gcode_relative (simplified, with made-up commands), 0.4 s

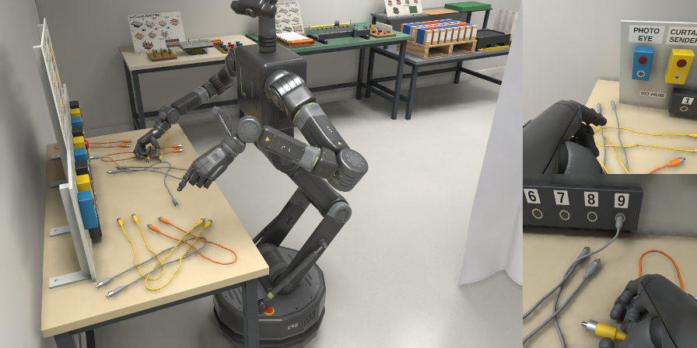R 428 -311 5, 13 54 -83, 97 -24 0, 12, tips 17 27 106, 17 66 108, 6 43 74, -10 40 66, -21 39 59. L 370 352 238, 28 -48 -83, -87 -50 0, 72, tips 15 12 123, 15 -106 124, 6 -44 74, -10 -40 66, -21 -39 59. Base. Camera 607 1485 880, -32 -82 -48, -93 37 -2

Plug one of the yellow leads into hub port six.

T1 G91 G1 X0.4 Y-0.1 Z-5.7 A0.0 B0.0 C0.0 S12.4
T2 G91 G1 X-0.6 Y0.2 Z0.2 A0.0 B0.0 C0.0 S71.5
